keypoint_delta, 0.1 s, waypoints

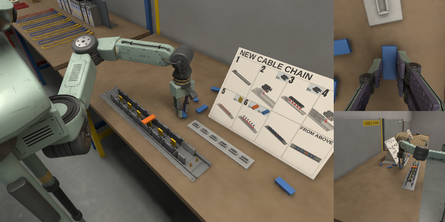R 42 612 674, 1 100 1, -86 1 -51, 21. Base. Camera 643, -2 67 74, 100 4 0

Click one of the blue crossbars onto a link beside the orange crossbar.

R501475501480501487516500509 B500500500
